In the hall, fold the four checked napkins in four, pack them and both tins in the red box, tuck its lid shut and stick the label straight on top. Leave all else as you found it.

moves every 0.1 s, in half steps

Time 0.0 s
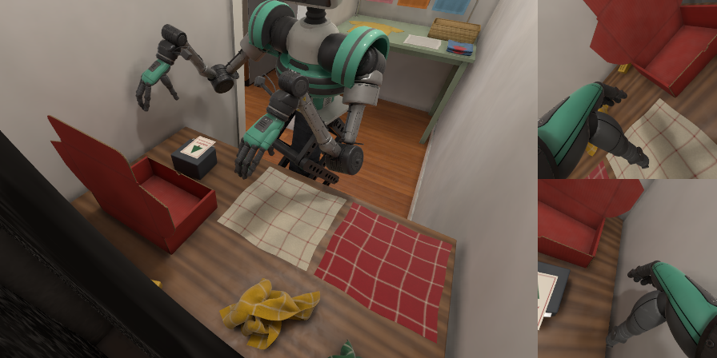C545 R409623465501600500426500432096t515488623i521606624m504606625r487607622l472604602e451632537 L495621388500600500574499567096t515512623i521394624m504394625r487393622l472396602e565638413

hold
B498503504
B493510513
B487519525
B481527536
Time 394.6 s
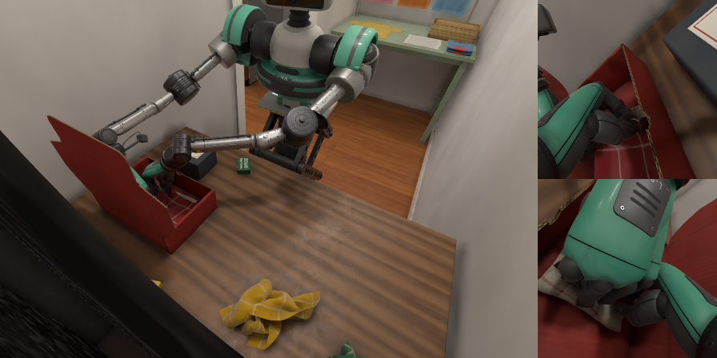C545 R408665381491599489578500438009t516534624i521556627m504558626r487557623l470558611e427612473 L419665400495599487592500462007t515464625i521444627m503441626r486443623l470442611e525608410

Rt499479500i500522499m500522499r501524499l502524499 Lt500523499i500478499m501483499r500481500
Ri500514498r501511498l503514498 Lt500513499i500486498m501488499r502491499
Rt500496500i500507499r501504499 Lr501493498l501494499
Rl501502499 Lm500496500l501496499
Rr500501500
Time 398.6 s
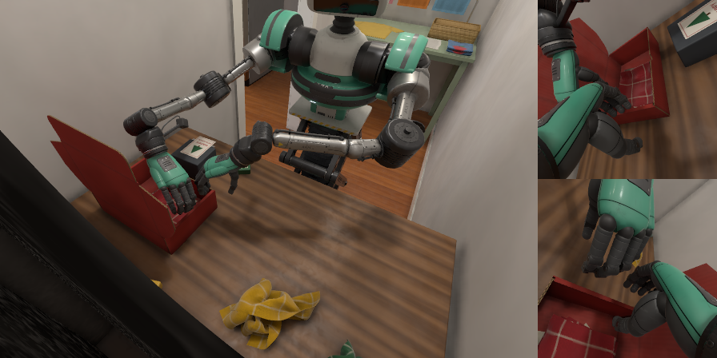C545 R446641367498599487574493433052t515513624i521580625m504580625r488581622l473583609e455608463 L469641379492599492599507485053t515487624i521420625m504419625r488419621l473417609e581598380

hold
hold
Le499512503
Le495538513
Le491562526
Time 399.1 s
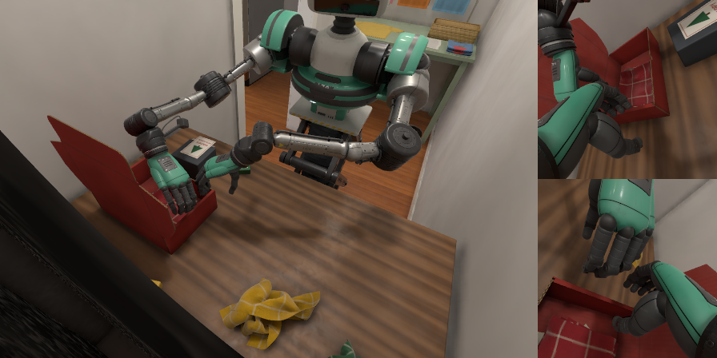C545 R446641367498599487574493433052t515513624i521580625m504580625r488581622l473583609e455608463 L469640379492599492599507485053t515487624i521420625m504419625r488419621l473417609e581601381

Le487568533
Le481568540
Le477564545
L500502500e473560550
L500502500e470554555
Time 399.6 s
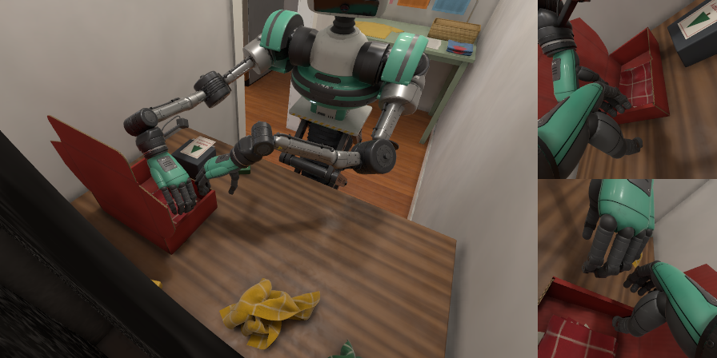C545 R446641367498599487574493433052t515513624i521580625m504580625r488581622l473583609e455608463 L469641379491599493599507485053t515487624i521420625m504419625r488419621l473417609e576618391

Le466546560
Le464538564
L501500502e460532566
Le457526568
Le458516565
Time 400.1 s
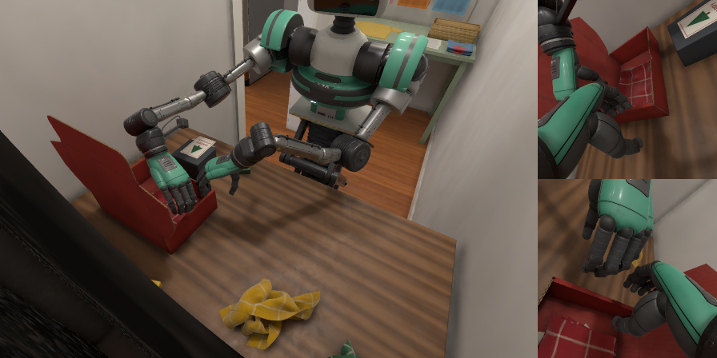C545 R446641367498599487574493433052t515513624i521580625m504580625r488581622l473583609e455608463 L470641379491599493599508485053t515487624i521420625m504419625r488419621l473417609e566629408

L499500503499500498500e471506542
Le487500516
L500498500
hold
hold
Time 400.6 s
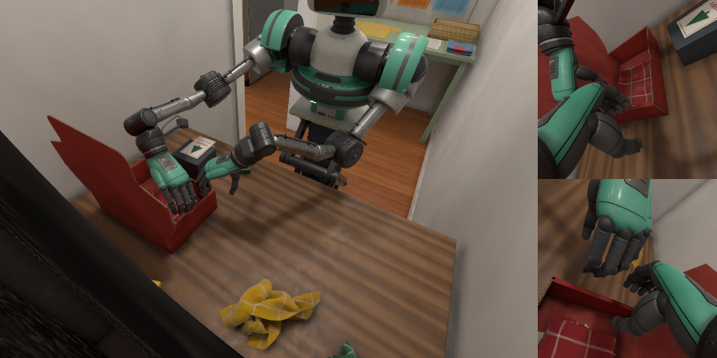C545 R446641367498599487574493433052t515513624i521580625m504580625r488581622l473583609e455608463 L470641379492599493599507485053t515487624i521420625m504419625r488419621l473417609e562629414

R511496502501508497500 L530494480501486502500e528512484
R524492503501518494500 L559492459502474503500e557522466
R529490504501522494500 L574492449504470502500e573522457
R531492503501522494500 L574490452505470504500e573514457
R529492504503522493500 L573490450505470504500e574508459
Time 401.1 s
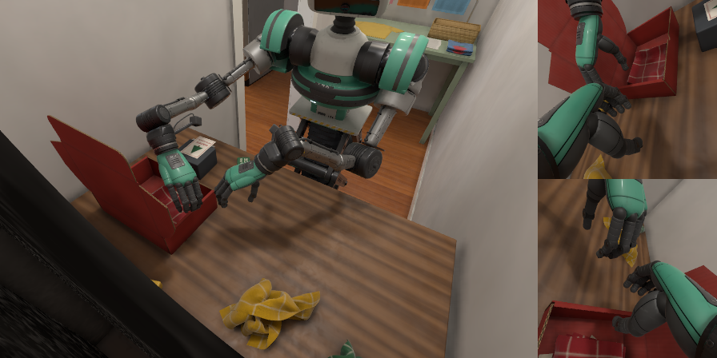C545 R453639368500599489561491422052t515513624i521580625m504580625r488581622l473583609e454612468 L485639369491599493599510508053t515487624i521420625m504419625r488419621l473417609e576634406

R528492505503522493500 L571492451506470501500e575504458
R528492505501520494500 L573492450506468501500e575498458
R528492502501520494500 L573490450504468502500e567498471
R529490504501522494500 L573490450504470502500
R531492503501522494500 L571492451504470502500
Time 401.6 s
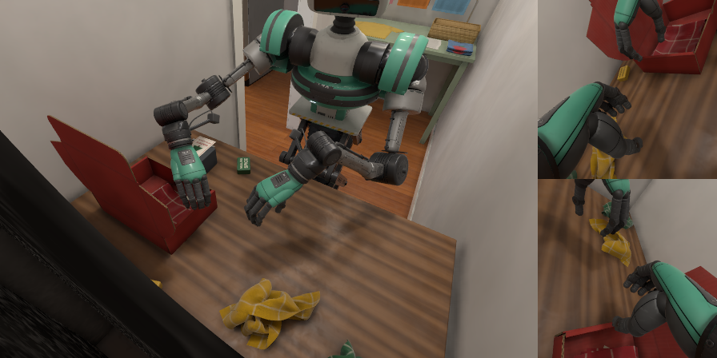C545 R460637369503599490544489411052t515513624i521580625m504580625r488581622l473583609e454616473 L504637355490599495593511536053t515487624i521420625m504419625r488419621l473417609e594634398

R536498492502522496500 L565498450504468502500
R541502479501522497500 L559502448503466501500
R547506473500522500500 L558506446500464500500
R547506473500524500500 L558506446499464498500
R547504473500524500500 L558504446499464498500
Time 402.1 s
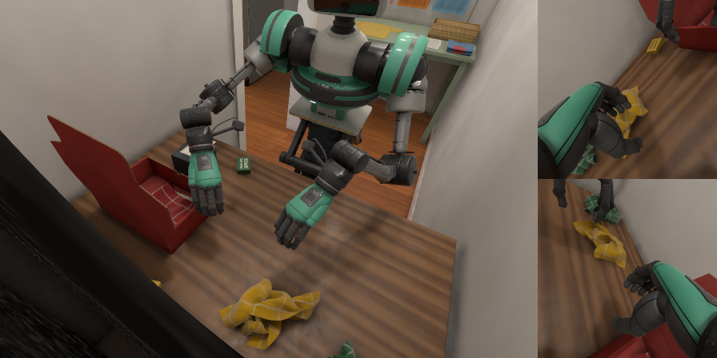C545 R471638363503599490524490403052t515513624i521580625m504580625r488581622l473583609e457619471 L520638341492599493577511563053t515487624i521420625m504419625r488419621l473417609e603636399

R547506473500524500500 L558504446500464500500
R547506473498522501500 L556506447500464500500
R543504475498522501500 L552506452499468498500
R529502485 L535502469499480498500
R511500495500504500500
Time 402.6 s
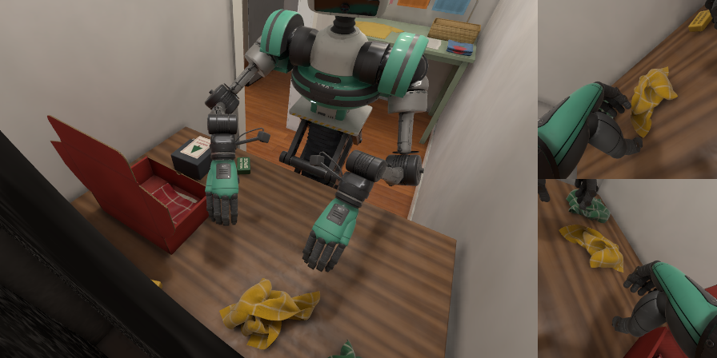C545 R481639357501599489508489401052t515513624i521580625m504580625r488581622l473583609e462621465 L532639330494599491558511581053t515487624i521420625m504419625r488419621l473417609e607636399

hold
hold
L500500500500500500500
hold
R509506489500502500500 L503506493502506499500
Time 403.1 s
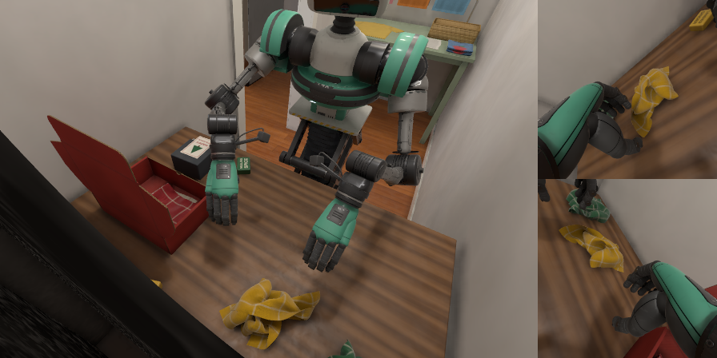C545 R481639357501599489508489401052t515513624i521580625m504580625r488581622l473583609e462621465 L532639330494599491558511580053t515487624i521420625m504419625r488419621l473417609e607636399

R522520468503504501500 L504518485502518496500
R534530450506504501500 L507528475502526496500
R539530444507504500500 L510532472503528498500
R539530447506504501500 L510532472505528497500
R537530448504506502500 L506530474504528495500
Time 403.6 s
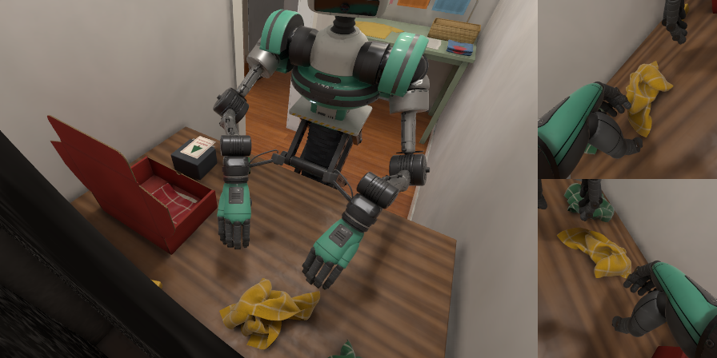C545 R490647345500600495504495400052t515513624i521580625m504580625r488581622l473583609e471619454 L534647324496600496576505565053t515487624i521420625m504419625r488419621l473417609e609633396

R537532448504506499500 L506530477502528496500
R538530445504504499500 L507530475502528496500
R539530444506504501500e554460451 L508532473504528495500
R540532446504504502500e554448448 L508532473504528495500
R529522458503504501500e545454459 L505524479503522498500
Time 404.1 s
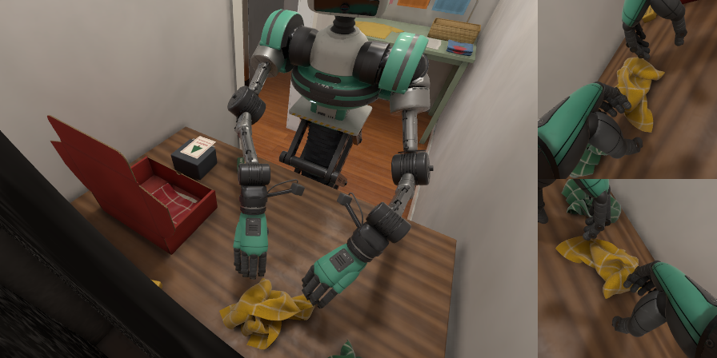C545 R500656331500600500500500400052t515513624i521580625m504580625r488581622l473583609e486610440 L536655317500600500590500543053t515487624i521420625m504419625r488419621l473417609e607628391

R512508479e524476481 L503510491
Re505494497
hold
hold
hold
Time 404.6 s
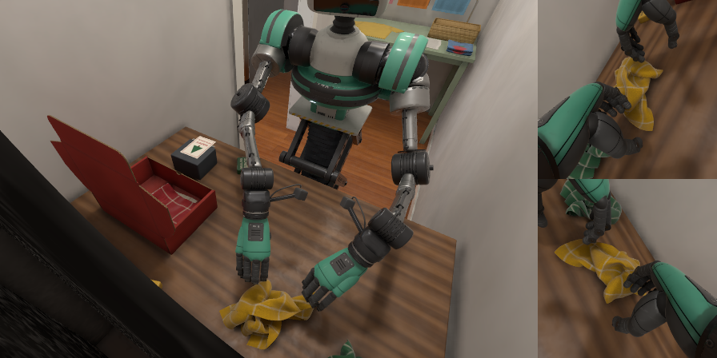C545 R501656330500600500499500400052t515513624i521580625m504580625r488581622l473583609e489606437 L536656317500600500591500541053t515487624i521420625m504419625r488419621l473417609e606627390

R503512498 L498514504500488500500
R505522497 L494526509499476498500
R505526497e509496496 L491532511499470498500
R505522497e507494495 L492528510498470501500
Re505496497 L496518508500482500500
